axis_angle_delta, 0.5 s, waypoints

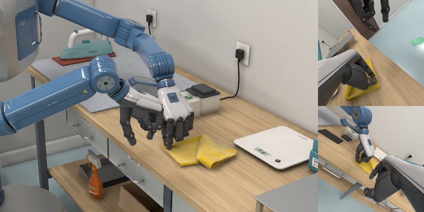R 742 -431 139, 3 5 -100, 70 71 6, 22, tips 21 36 177, 22 97 178, 9 62 106, -14 57 94, -31 56 85. L 796 -245 29, 0 -1 -100, -59 81 -1, 0, tips 22 -52 178, 23 -73 178, 9 -62 104, -14 -57 93, -30 -56 84. Camera 1087 -1848 861, -19 90 -39, 98 21 2

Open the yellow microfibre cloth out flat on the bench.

right position: 0.0 0.1 0.0; gripper: 2.2; thumb: 0.0 0.0 0.0; index: 0.0 0.0 0.0; middle: -0.1 0.0 0.0; ring: 0.0 0.0 0.0; little: 0.0 0.0 0.0
left position: 0.2 -0.2 1.4; thumb: 0.3 -3.4 -1.4; index: 0.6 3.3 -1.5; middle: 0.0 0.0 -0.9; ring: 0.0 -0.1 -0.8; little: 0.1 -0.2 -0.7
